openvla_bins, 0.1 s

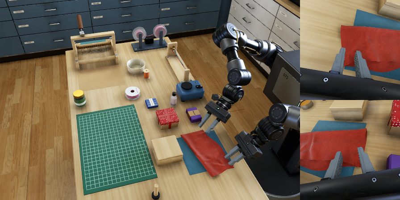R 252 129 1260, -63 77 0, -64 -52 57, 35. L 332 247 1130, -66 66 36, -28 -66 70, 22. Camera 1816, 0 -73 -68

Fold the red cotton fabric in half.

126 136 112 126 133 136 80 132 126 113 126 125 126 51
